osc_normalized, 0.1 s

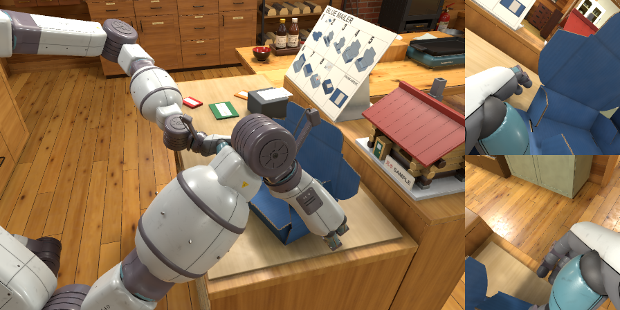R 836 -329 896, 37 52 -77, 34 -85 -41, 44, tips 21 26 153, 30 90 154, 6 90 154. L 776 -75 822, 29 -88 -37, -95 -31 0, 119, tips 21 45 130, 30 -160 130, 5 -160 131. Base. Camera 538 -760 1388, 21 79 -57, 96 -26 -1

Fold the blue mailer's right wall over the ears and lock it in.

[0.000, 0.000, 0.000, 0.000, 0.000, 0.000, 0.26, 0.000, -0.006, -0.001, 0.000, 0.000, 0.000, 0.000, 0.000, 0.000, 0.010, -0.019, -0.004, 0.000, 0.000, -0.007, -1.00, 0.000, 0.000, 0.000, 0.000, 0.000, 0.000, 0.000, 0.000, 0.000, 0.000, 0.000, 0.000]
